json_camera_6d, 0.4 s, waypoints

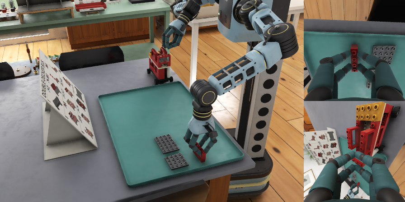R 72 -274 1520, -55 83 1, 71 46 53, 0, tips 19 -3 131, 19 7 131, -19 7 131, -19 -4 131. L 166 162 1073, 3 85 52, -94 19 -27, 9, tips 18 12 129, 19 -13 130, -19 -12 131, -19 13 130. Base. Camera 1510, -3 -85 -52
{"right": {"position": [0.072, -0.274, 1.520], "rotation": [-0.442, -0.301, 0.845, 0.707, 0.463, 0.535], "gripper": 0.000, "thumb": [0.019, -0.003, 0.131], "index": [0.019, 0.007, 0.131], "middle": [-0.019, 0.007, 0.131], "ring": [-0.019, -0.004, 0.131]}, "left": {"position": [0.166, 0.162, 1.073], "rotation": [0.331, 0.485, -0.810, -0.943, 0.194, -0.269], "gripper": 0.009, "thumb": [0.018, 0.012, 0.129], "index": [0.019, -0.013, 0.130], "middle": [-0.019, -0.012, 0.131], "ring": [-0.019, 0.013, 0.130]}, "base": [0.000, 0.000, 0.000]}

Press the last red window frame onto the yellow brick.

{"right": {"position": [0.072, -0.269, 1.523], "rotation": [-0.443, -0.300, 0.845, 0.707, 0.462, 0.535], "gripper": 0.000, "thumb": [0.019, 0.009, 0.124], "index": [0.019, -0.012, 0.120], "middle": [-0.019, -0.012, 0.120], "ring": [-0.019, 0.015, 0.120]}, "left": {"position": [0.166, 0.162, 1.073], "rotation": [0.330, 0.489, -0.808, -0.944, 0.196, -0.267], "gripper": 0.000, "thumb": [0.018, -0.008, 0.118], "index": [0.019, 0.020, 0.109], "middle": [-0.019, 0.021, 0.108], "ring": [-0.019, -0.019, 0.109]}, "base": [0.000, 0.000, 0.000]}
